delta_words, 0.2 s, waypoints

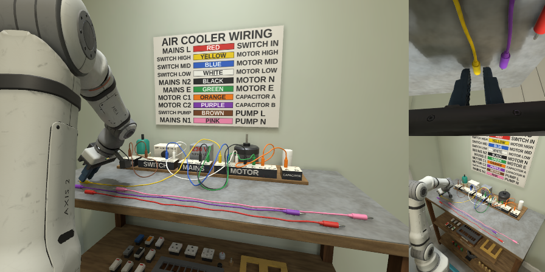R -386 222 641, -62 77 17, -27 0 -96, 17. Camera 248, 0 14 99, 100 0 0

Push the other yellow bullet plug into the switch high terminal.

R left 4 down 7 away 1 tipaway 0
